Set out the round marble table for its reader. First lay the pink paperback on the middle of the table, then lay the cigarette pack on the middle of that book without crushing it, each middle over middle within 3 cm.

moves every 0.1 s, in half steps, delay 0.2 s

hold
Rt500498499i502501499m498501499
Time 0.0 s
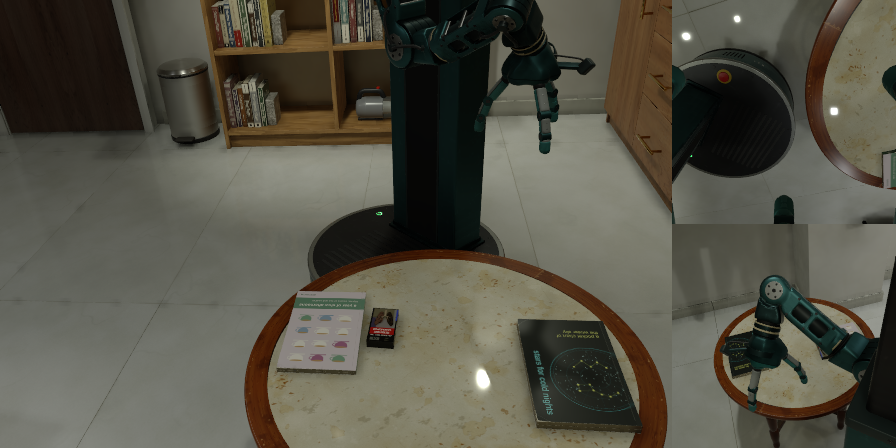C530 R580609513500600500421500439148t500416653i573542653m427542653e533576553

Rt500491495i508505495m492505495
Rt500483489i515509490m485509490
Rt500479486i519511487m481511487
Rt500483487i516509488m484509488
hold
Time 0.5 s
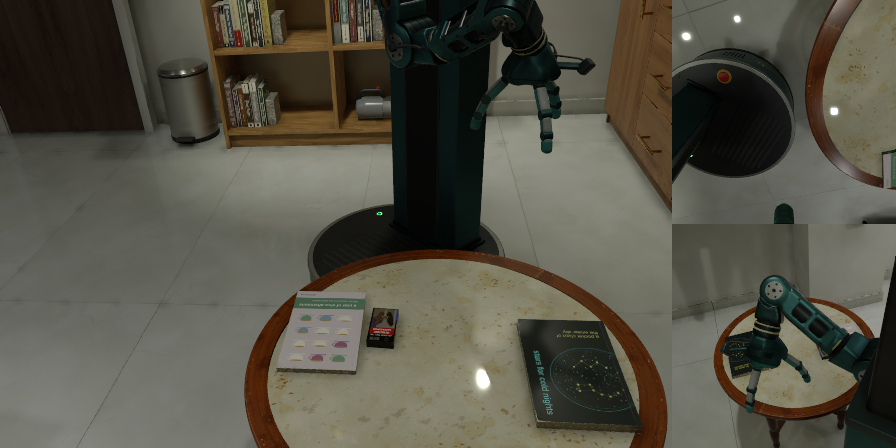C530 R580609513500600500421500439148t500408648i579546649m421546649e533576553

Rt500497496
Rt500500499
Rt500504503i499500500m501500500
R498500490501502498500t500509508i494496504m506496504
R492498475503506497500t500512511i489494508m511494508
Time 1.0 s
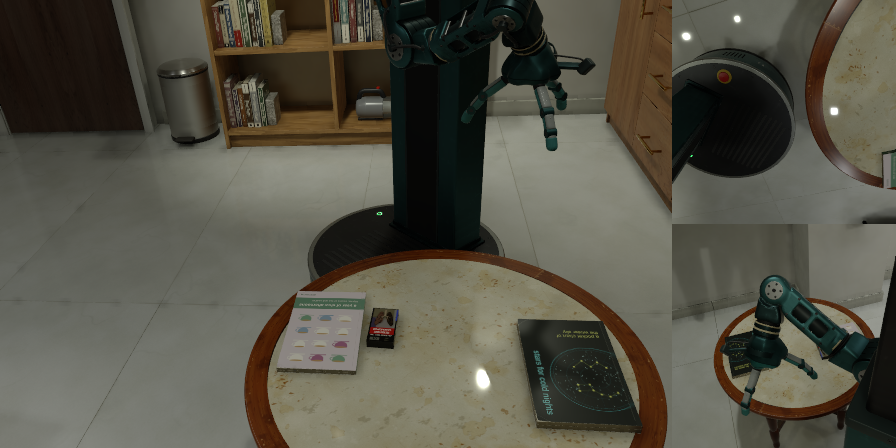C530 R580609513500600500421500439148t500391635i595555637m405555637e533576553

R481496449505514494500t500511509i489494508m511494508
R467496424506522490500t500512508i491495507m509495507
R456494410506526487500t500512506i491495506m509495506
R449492406506528487500t500510505i489494507m511494507
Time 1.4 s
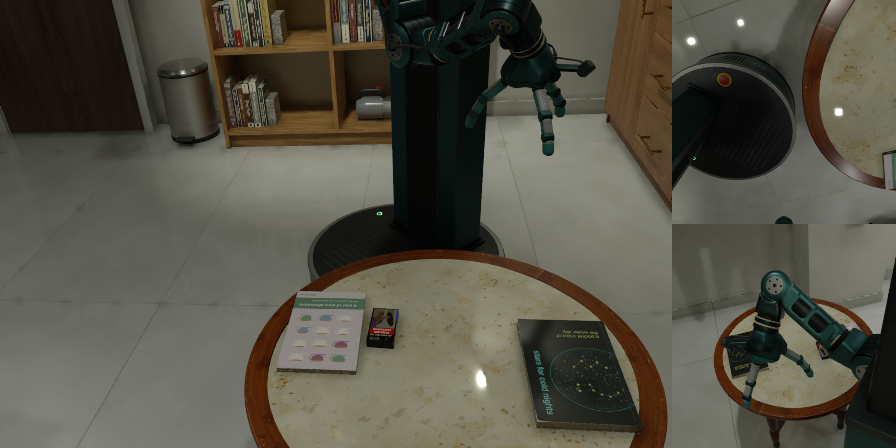C530 R579608509502600501419502442148t500401644i588551642m412551642e532575550

R444490409506528487500t500508503i489494505m511494505
R438488415505528485500t500505502i490494504m510494504
R432486420503526487500t500505501i492495502m508495502
R428486422503526487500t500504500i490494501m510494501
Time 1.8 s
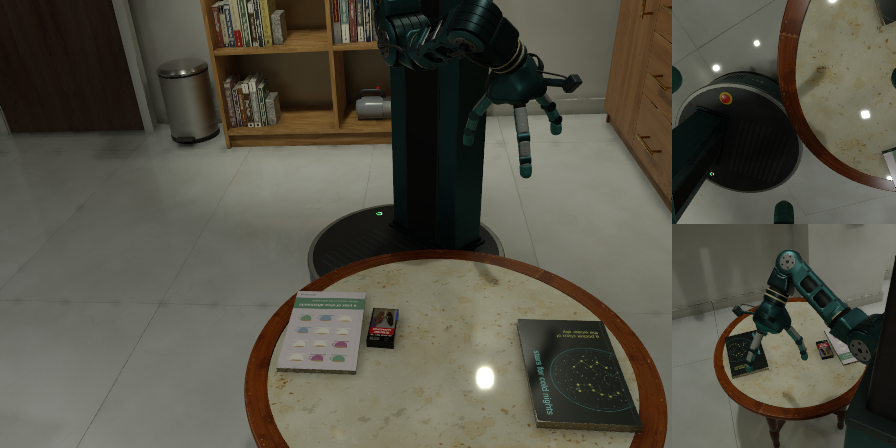C530 R569607489513599506409514461148t500415652i575543651m425543651e527571539

R424486426503528487500t500505500i490494500m510494500
R420484434502528489500t500507500i496498500m504498500
R418482439500526487500t500510500i497498500m503498500
R415482442500526487500t500501501i496498501m504498501
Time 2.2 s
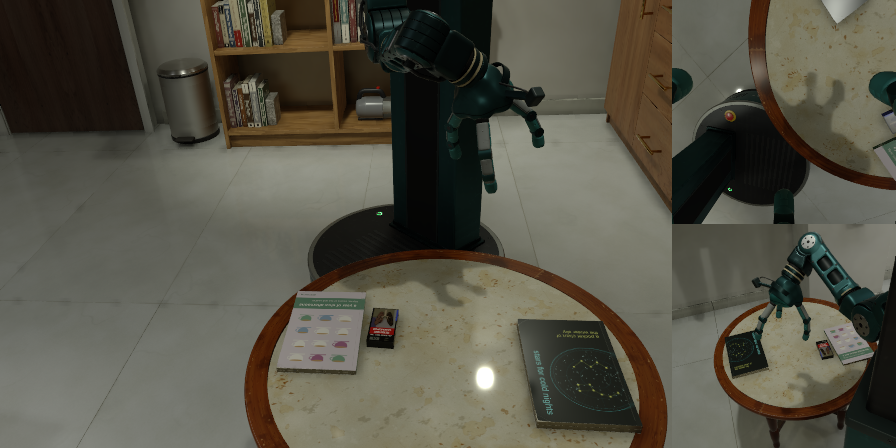C530 R554604472524597505405524480133t500422653i563536653m437536653e519566530

R411482447499526489500t500499501i494497501m506497501
R407480452499526489500t500500499i499500500m501500500
R405480457499526489500t500505499
R404480462499526489500t500501499i501501499m499501499
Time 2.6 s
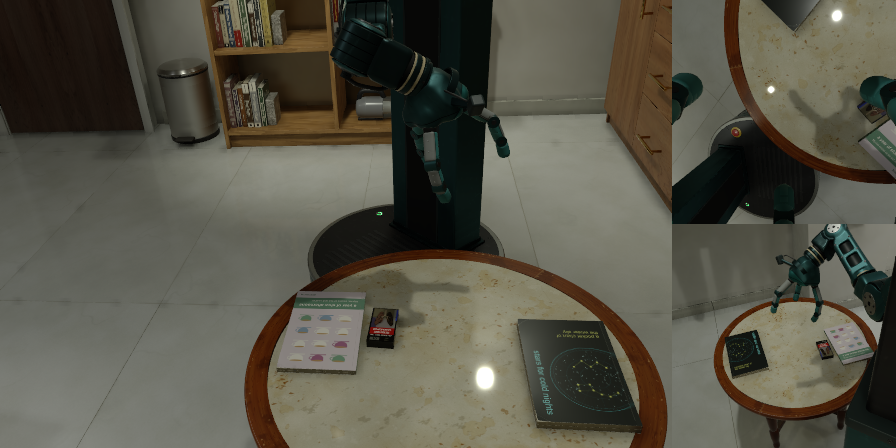C530 R537600460533594501406533498122t500426654i558534653m442534653e508561524

R419484472498522490500t500503500i496498500m504498500
R442486482498516493500t500501500i501500500m499500500
R468492491500510497500
R488498495500504500500
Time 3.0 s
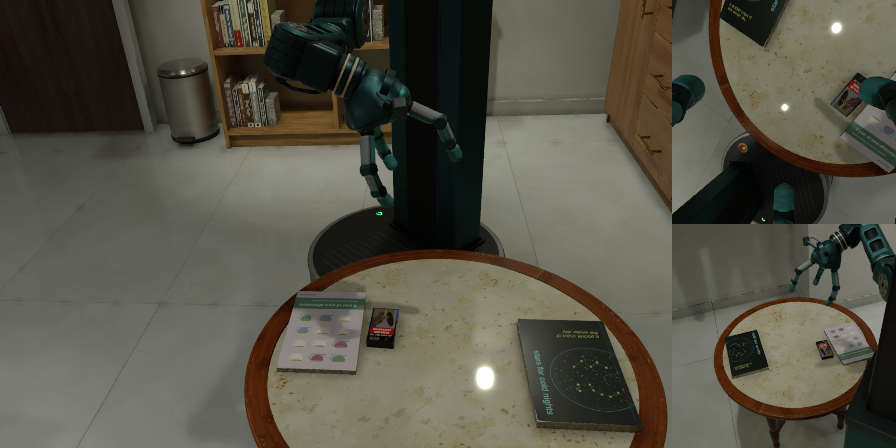C530 R519597452540592495409540513121t500429653i559534653m441534653e497556521

R498500499
hold
hold
R502504501
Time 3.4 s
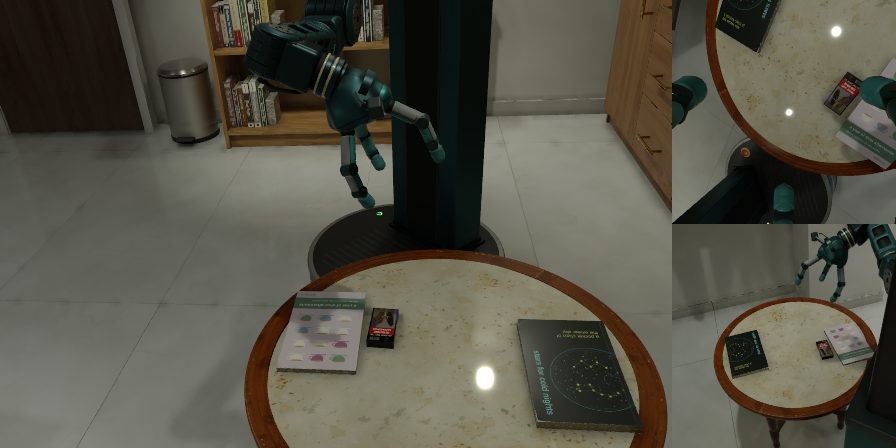C530 R514595450542591492411542518121t500431653i559534653m441534653e495555521

R500510500e502510501
R500520500e500522500
R500528500e500532500
R500536500e500540500
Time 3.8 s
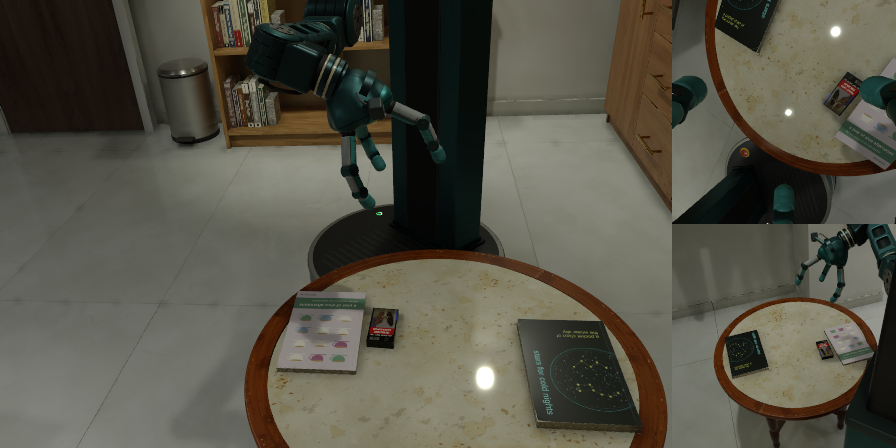C530 R514596451541591492411542518121t500431653i559534653m441534653e495556521

R500546500e500544500
R500554500e500546500
R500554500e502546501
R500552500e502546501
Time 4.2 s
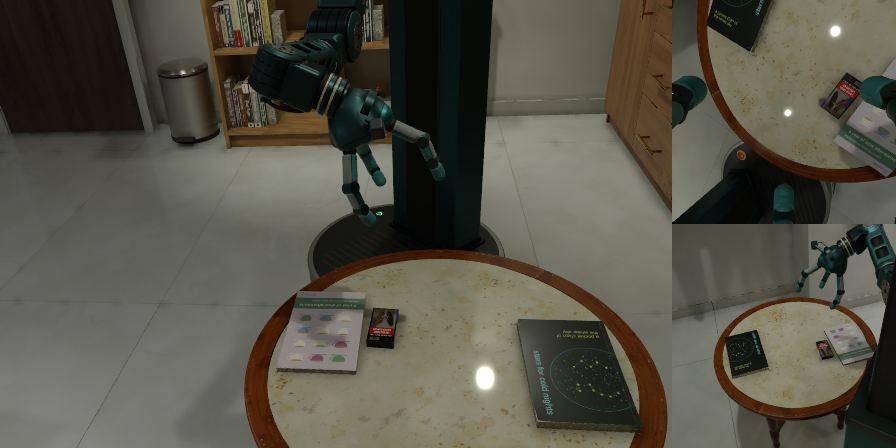C530 R514604451541591492411542518121t500431653i559534653m441534653e495563521

R500548500e500546500
R500544500e500546500
R500544500e500546500
R500544500e500546500
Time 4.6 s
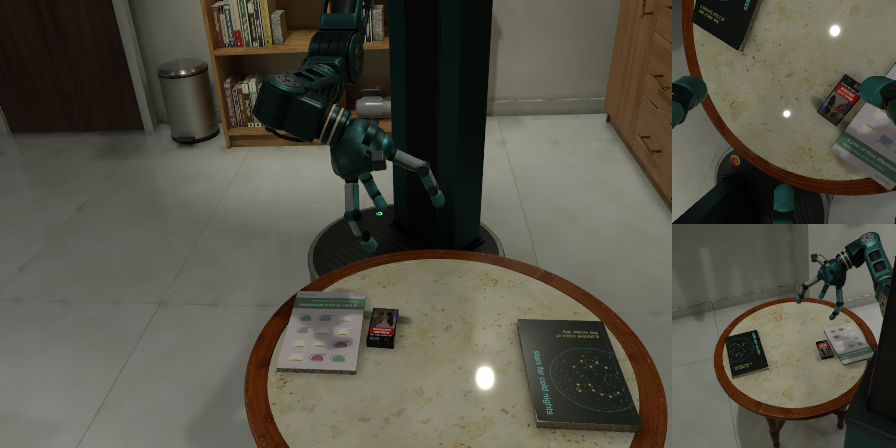C530 R514614450541591492411542518121t500431653i559534653m441534653e495573521

R500546500e500546500
R500546500e500546500
R500546500e500546500
R500546500e500546500
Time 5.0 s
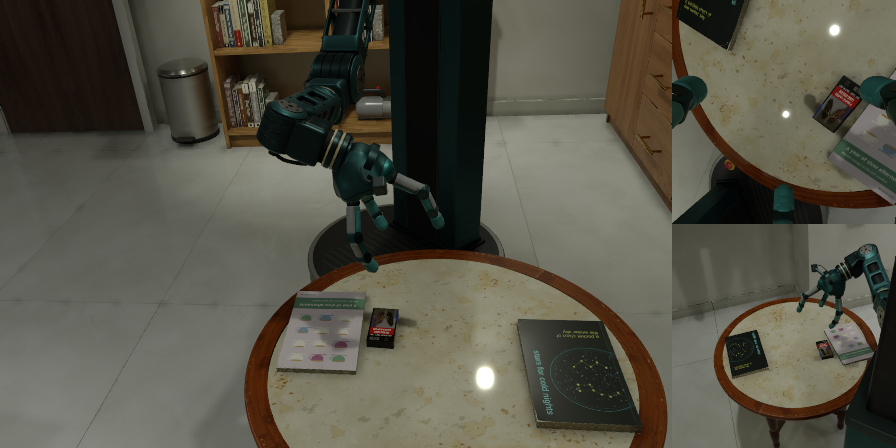C530 R514624450541591492411542518121t500431653i559534653m441534653e495583521

R500546500e500546500
R500546500e500546500
R500544500e500546500
R500544500e500546500
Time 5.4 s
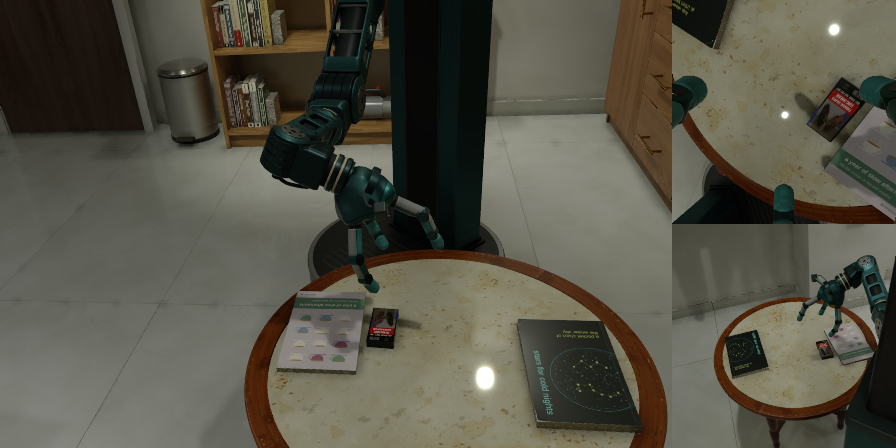C530 R514633450541591492411542518121t500431653i559534653m441534653e495592521

R500544500e500546500
R500544500e500546500
R500546500e500546503
R500546500e500546503
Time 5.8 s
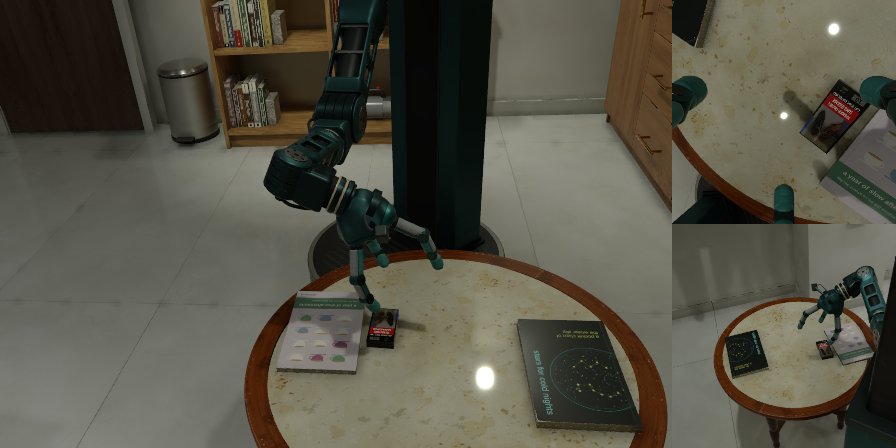C530 R514642450541591492411542518121t500431653i559534653m441534653e495602521

R499544502e499546502
R499538502e500546500
R500528500e500540500
R500518500e500526500
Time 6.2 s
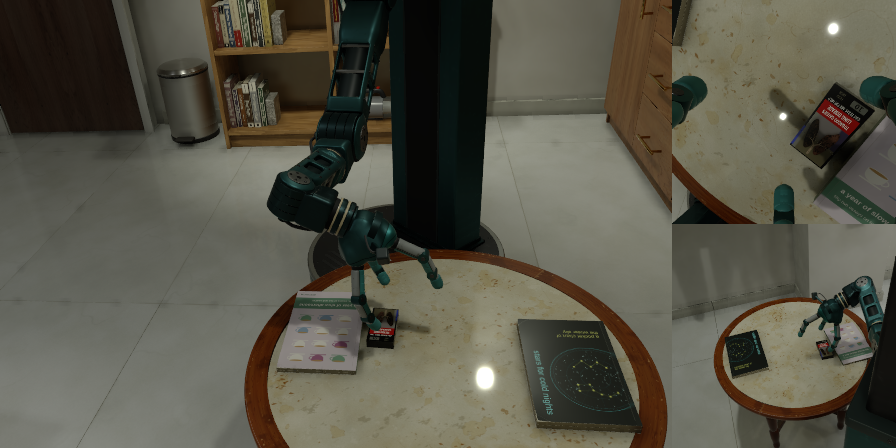C530 R514652450541591492411542518121t500431653i559534653m441534653e495611521

hold
R500502500
hold
hold
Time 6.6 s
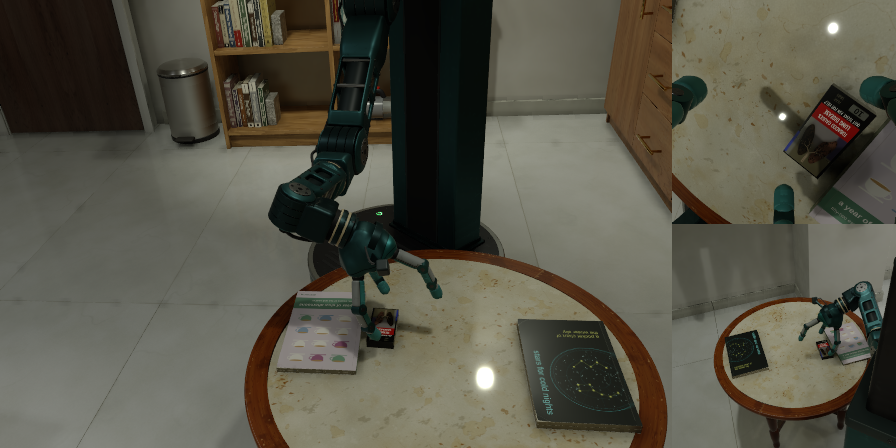C530 R514657450541591492411542518121t500431653i559534653m441534653e495617521

hold
R500508500
R500518500
R500528500
R499532502
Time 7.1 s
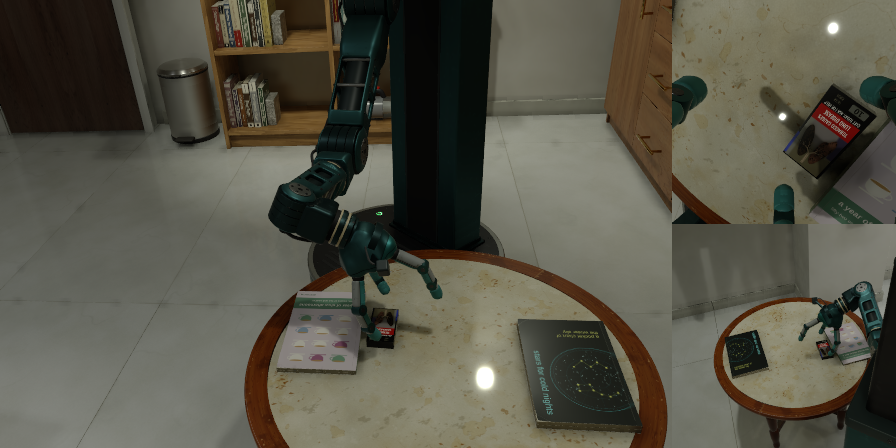C530 R514658450541591492411542518121t500431653i559534653m441534653e495617521

R499530502
R499526502
R500518500
R500512500
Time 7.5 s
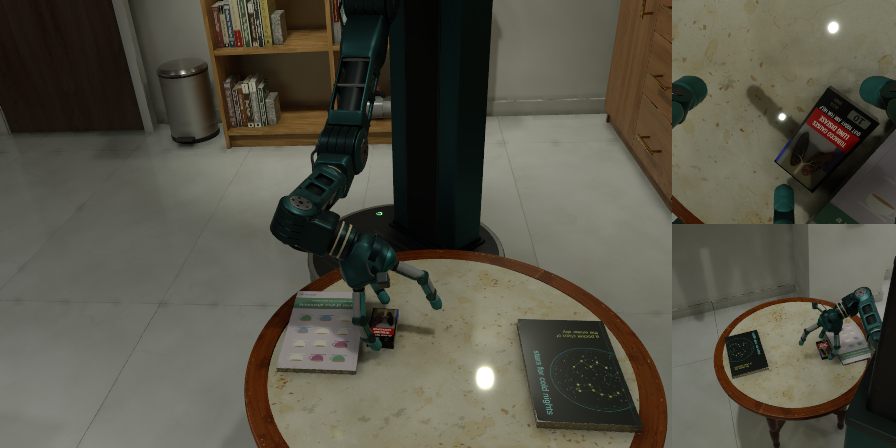C530 R514663451542591492411542518121t500431653i559534653m441534653e495617521

hold
hold
Rt500503500i499499500m501499500
Rt500509500i494497500m506497500
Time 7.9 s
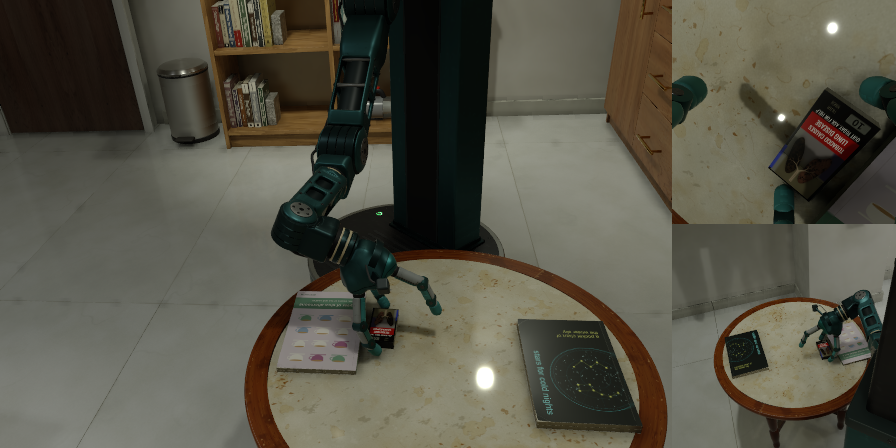C530 R513666450541591492411542518121t500431653i559534653m441534653e495617521

Rt500512500i491495500m509495500
Rt500510500i491495500m510494500
R502504501t500501500i500500499m500500499
Ri497498500m503498500
hold
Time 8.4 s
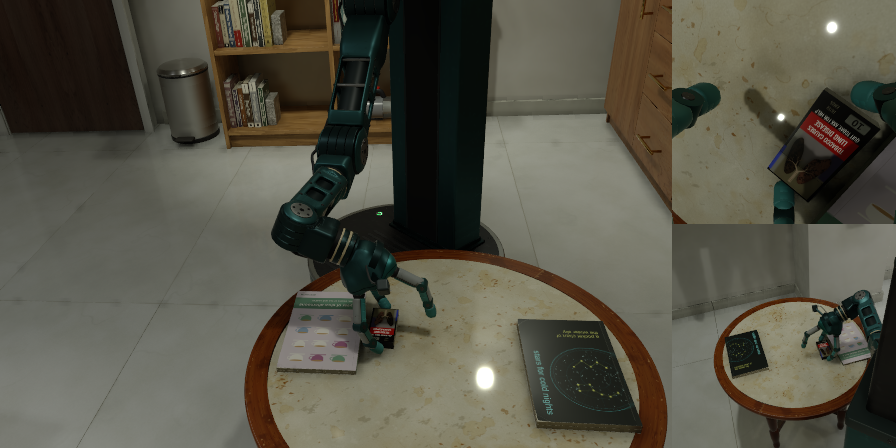C530 R513666451541591492411542518106t500440653i554531653m446531653e495617521

Rt500501500i495497500m504497500
Rt500503500i495497500m505497500
Rt500504500i495497500m505497500
Ri495497500
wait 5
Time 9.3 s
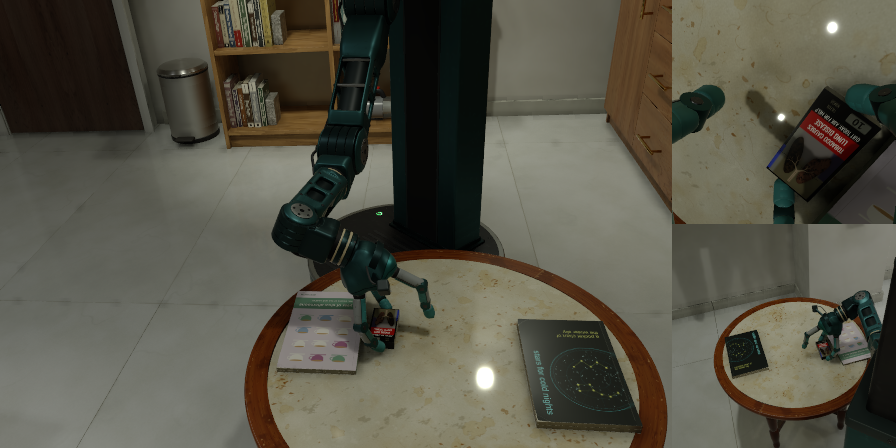C530 R514666451541591492411542518098t500444653i550529652m450529652e495617521

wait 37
R500502500
hold
hold
hold
hold
R500494500
R503484503
R513468509500502500500
R528460519500504500500
R546466532500508500500
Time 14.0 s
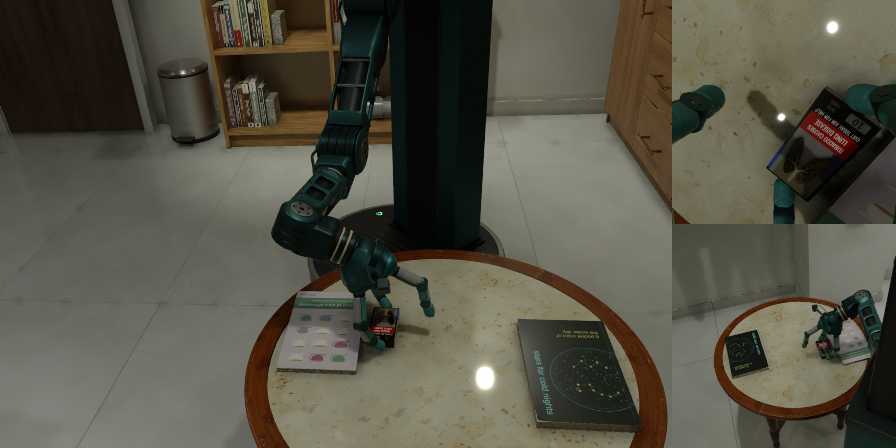C530 R514665451541591492411542518098t500444653i550529652m450529652e495618521

R561480545500510500500
R571490553500512500500
R569496554500512497500
R569502552500512497500
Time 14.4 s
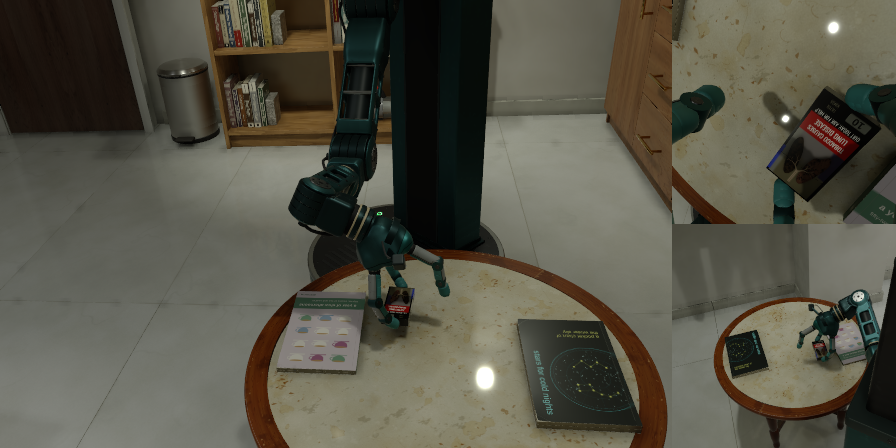C530 R522659457540591490412542523098t500444653i550529652m450529652e501626529

R568506550501512498500
R563510546500510500500
R554514541500510500500
R545518534500508500500
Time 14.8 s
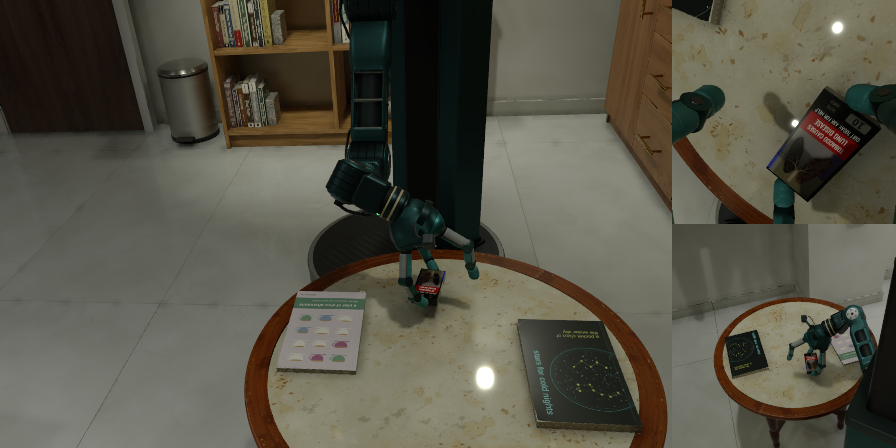C530 R537659468540591486415542530098t500444653i550529652m450529652e509636543

R536522526500506500500
R523526517
R511526509
R505520504
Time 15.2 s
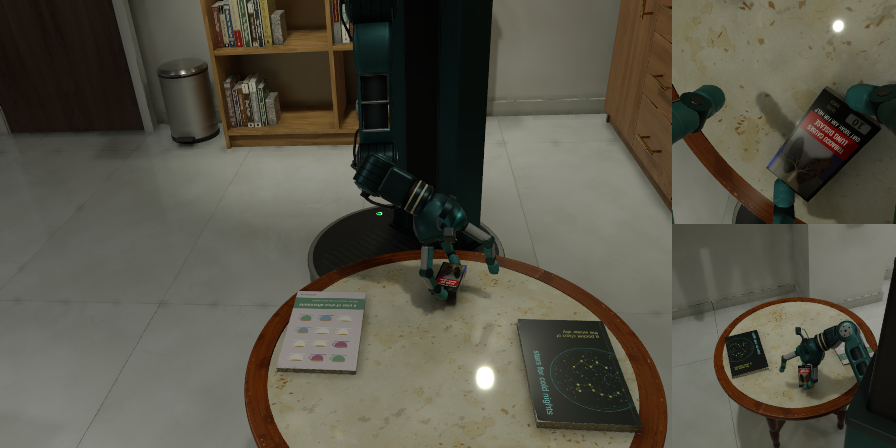C530 R546661474538591484416542535098t500444653i550529652m450529652e513640553

R502512501
R500506500
hold
hold
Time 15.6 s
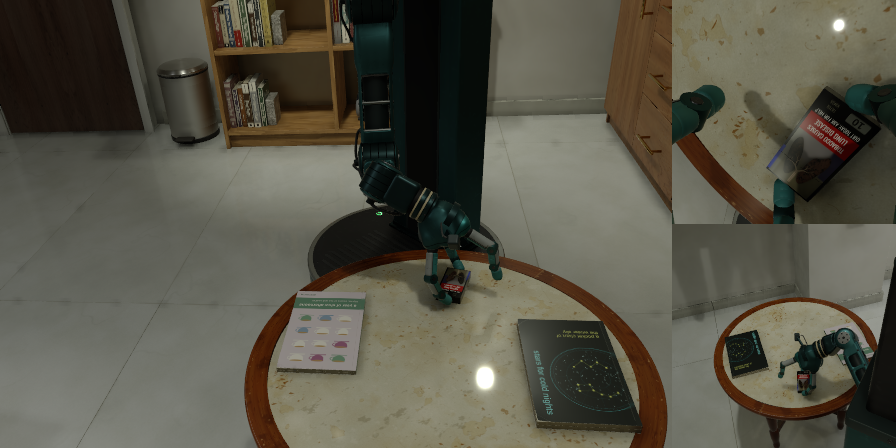C530 R548666476538591483416542536098t500444653i550529652m450529652e514641555

R500498500t500495500i500500501m500500501
Rt500475497i518511498m481511498
R500496500t500455489i538522490m463521490
R500492500t500455483i542524484m460523485
R500486500m463521480
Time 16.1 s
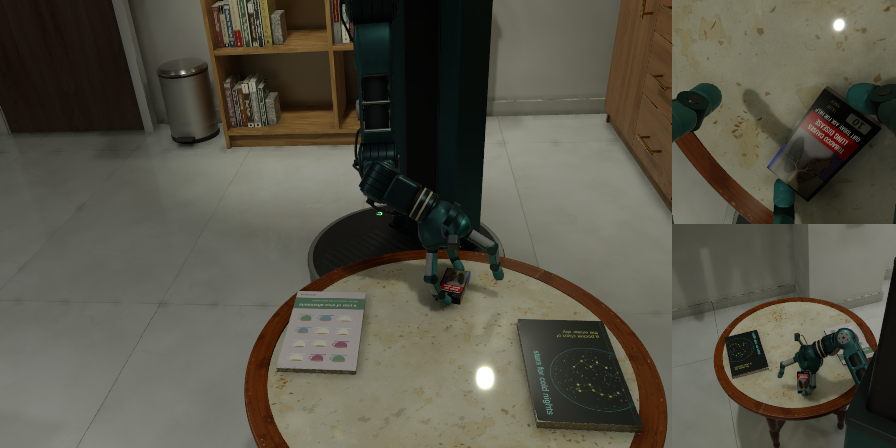C530 R548666476538591483417542536107t500437653i553531653m448530653e514641555

R496476499m483510489
R475478492503494508500t500493495m494504496
R452484485506488518500t500494495
R430494477506486524500t500499498m501499501
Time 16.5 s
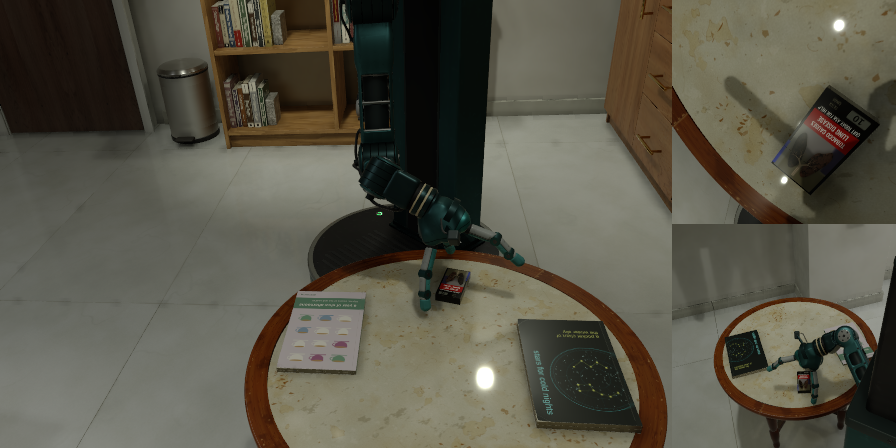C530 R548664476538591483417542536148t500399641i592553639m407554638e513641554

R420502473506486524500
R416506472506486521500
R414506474507488519500
R412506474506490518500
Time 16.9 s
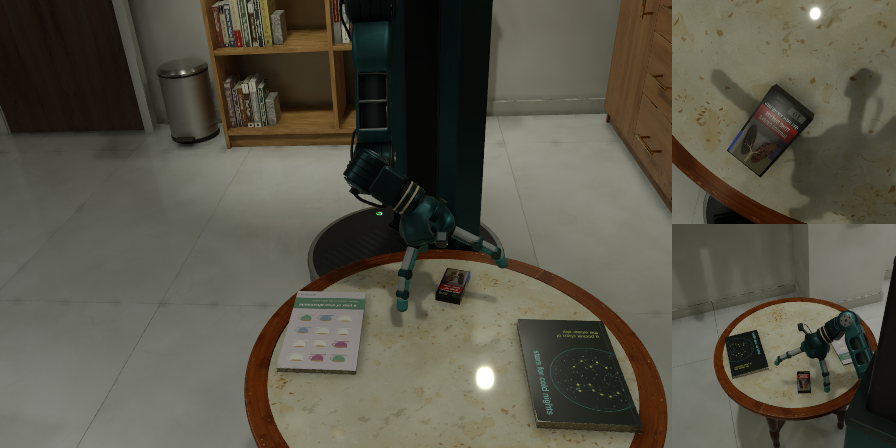C530 R535662472526596490409528529148t500392636i594554637m405555637e510636544

R413504475504490517500
R414504474504490514500
R414504474504492514500
R413506472502494513500
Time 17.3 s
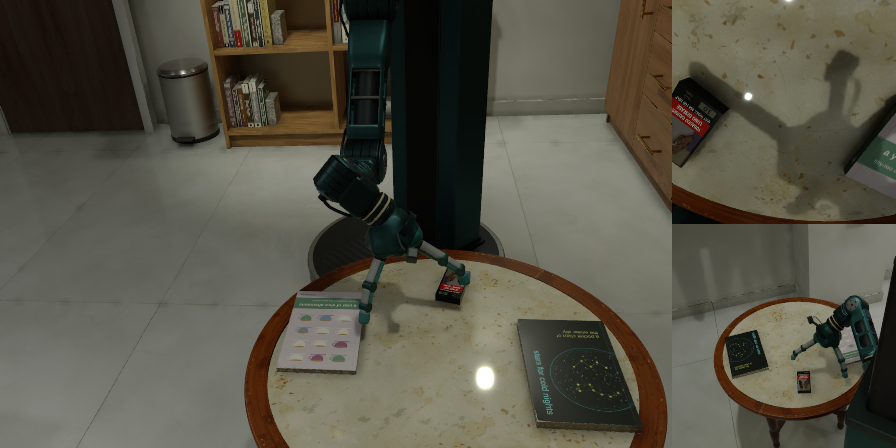C530 R516663467515599495404515522148t500392636i594554637m405555637e504630534

R413506475502494513500
R413506475502494510500
R414506474502494510500
R414508474501496508500
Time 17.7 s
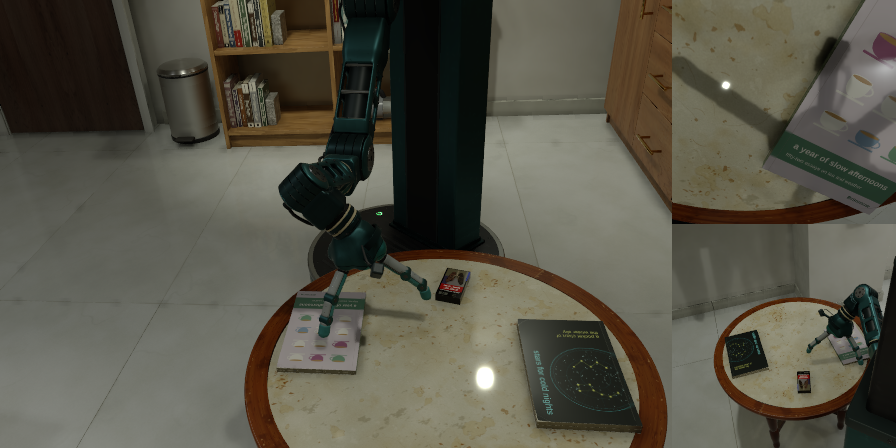C530 R498664461506600498402506517148t500392636i594554637m405555637e497623527

R419510475500496506500
R439510482502498504500
R462506489500500503500
R484504494
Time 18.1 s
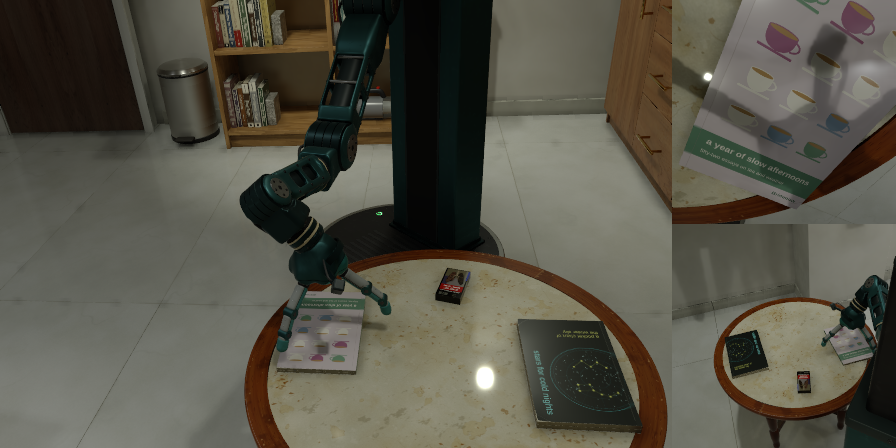C530 R480666456501600500401501513148t500392636i594554637m405555637e488612519

hold
R500500500
hold
hold
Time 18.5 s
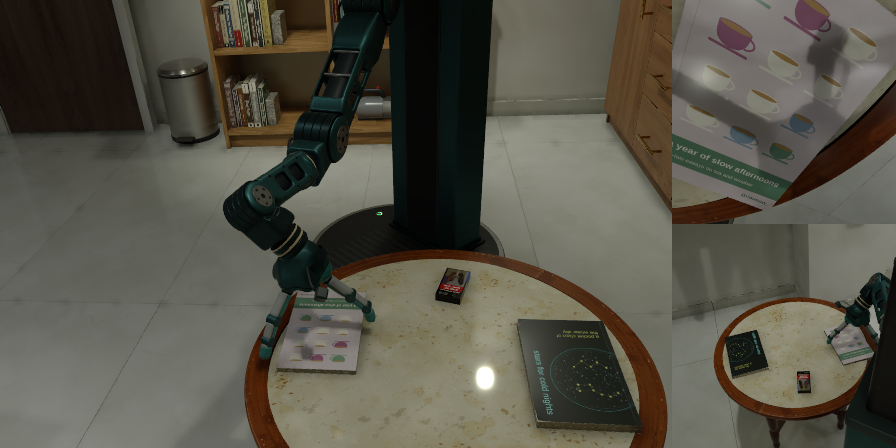C530 R475667455500600500401500513148t500392636i594554637m405555637e485608517

R500504500
R503508500
R503512500
R503512500
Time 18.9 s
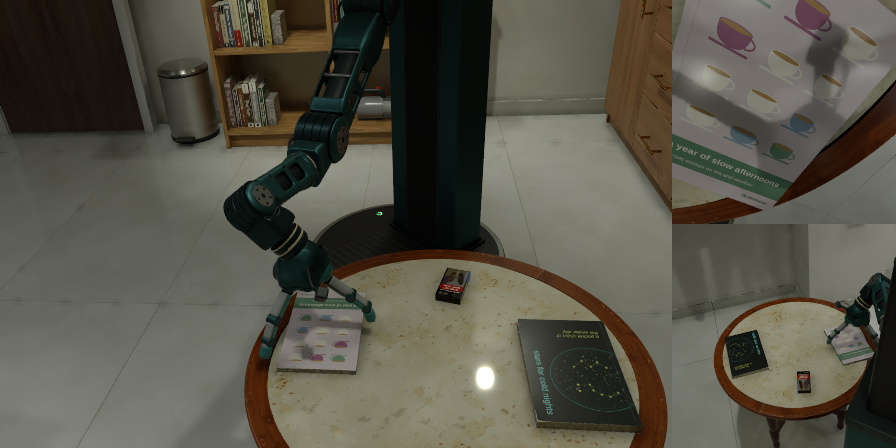C530 R475668455500600500401500513148t500392636i594554637m405555637e485608517

R503512500
R501510498
R500512500
R500512500
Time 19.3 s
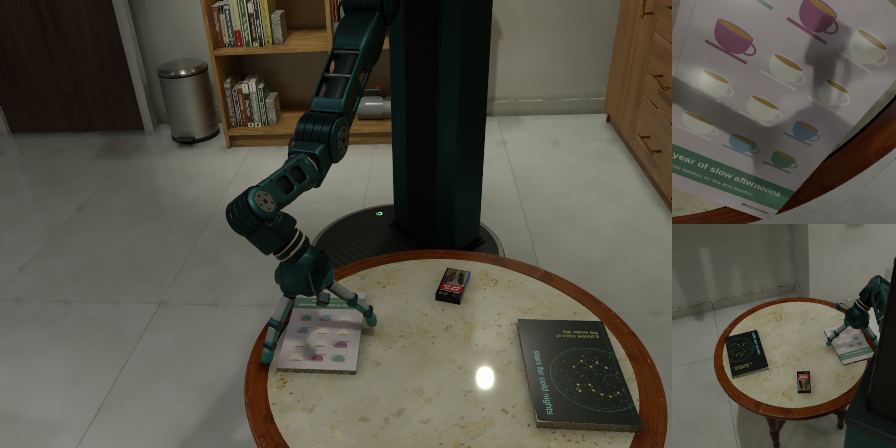C530 R476670455500600500401500513148t500392636i594554637m405555637e485608517

R500512500
R500512500
R500510500
R500510500
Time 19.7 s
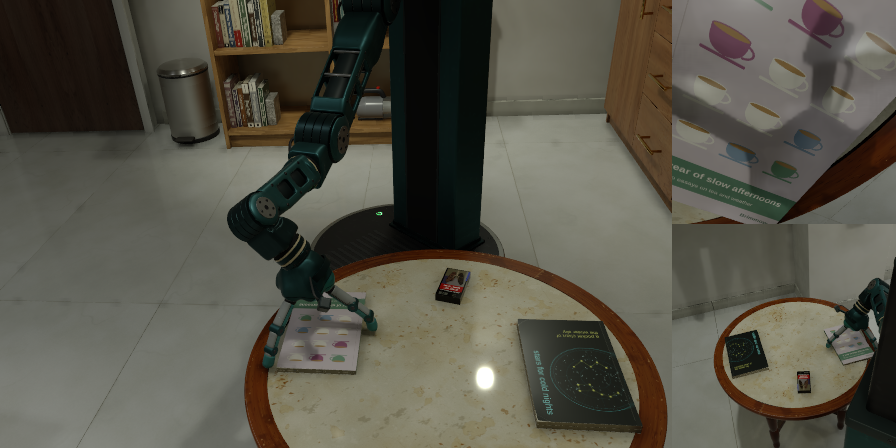C530 R476673455500600500401500513148t500392636i594554637m405555637e485608517

R500512500
R500514500
R500500500
hold
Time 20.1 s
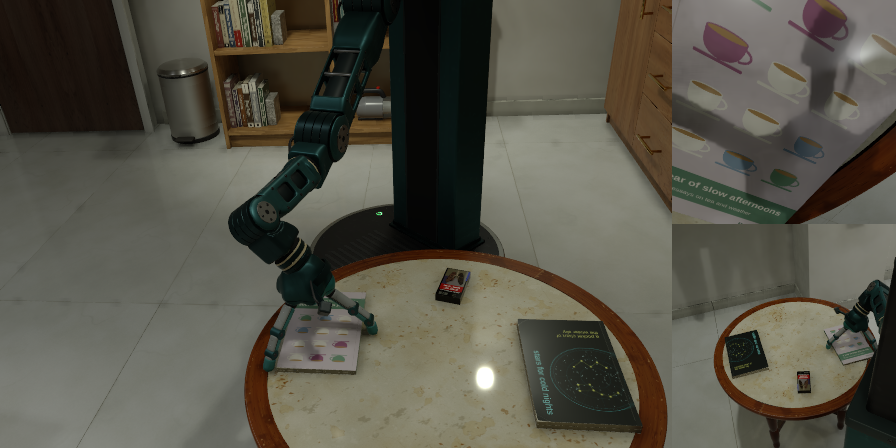C530 R476674454500600500401500513148t500392636i595555637m404555637e485607516

Rm502499501
hold
hold
hold
